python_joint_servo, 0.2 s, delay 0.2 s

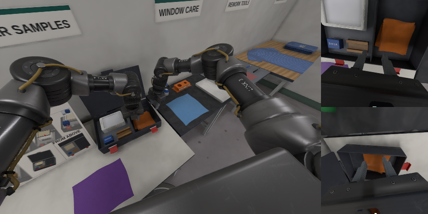R joints 95 17 -114 74 -57 14 34, 622 -131 124, 4 21 -98, -89 -44 -13, 44. L joints 98 -6 -117 81 -71 5 2, 538 22 126, 11 12 -99, 10 -99 -11, 44. Torso joints 777. Base. Head -17 48. Camera 125 -24 671, 64 -20 -75, -29 -96 0
right.servo_j([1.652, 0.288, -1.998, 1.294, -0.995, 0.248, 0.591])
right.gripper.move(0.044)
left.servo_j([1.710, -0.104, -2.035, 1.419, -1.236, 0.093, 0.038])
left.gripper.move(0.044)
torso.move(0.777)
base.move(0.000, 0.000, 0.000)
head.move(-0.298, 0.841)

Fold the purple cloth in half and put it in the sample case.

right.servo_j([1.672, 0.316, -2.011, 1.389, -1.016, 0.246, 0.555])
left.servo_j([1.711, -0.104, -2.010, 1.498, -1.230, 0.190, 0.691])
torso.move(0.779)
head.move(-0.296, 0.841)
